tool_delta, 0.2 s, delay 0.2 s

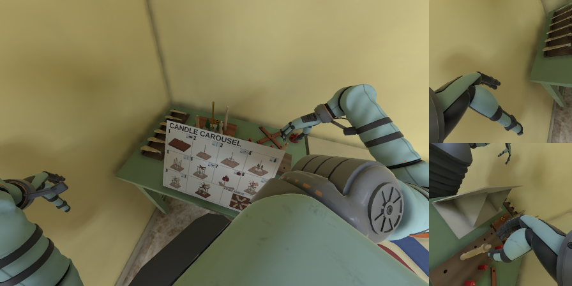R 307 402 351, 0 100 0, -99 0 13, 30, tips 13 18 105, 19 61 105, 5 61 105. L -392 401 133, 0 100 0, 66 0 -75, 81, tips 13 10 103, 18 -89 104, 3 -90 105. Base. Head -41 49. Camera 628, 3 78 62, 100 -4 0

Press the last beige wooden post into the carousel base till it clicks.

R501498503500500500500t500499500m500500500 L500500500 B500500500
